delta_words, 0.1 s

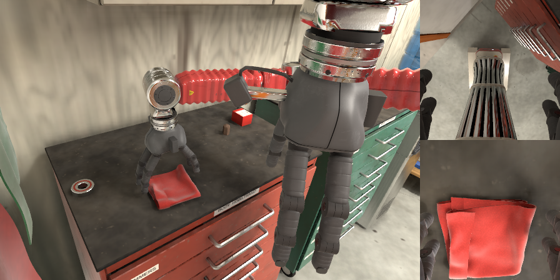R -74 451 544, 5 100 3, 84 -6 54, 126, tips 18 -72 147, 18 72 147, -18 72 147, -18 -72 147. L 110 214 227, 0 100 0, 14 0 99, 126, tips 18 74 147, 18 -74 147, -18 -74 147, -18 74 147. Camera 479, 4 53 85, 100 -7 0

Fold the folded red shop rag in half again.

R down 10 tipaway 0t500503500i500498500m500498500r500501500 L right 0 tipaway 0
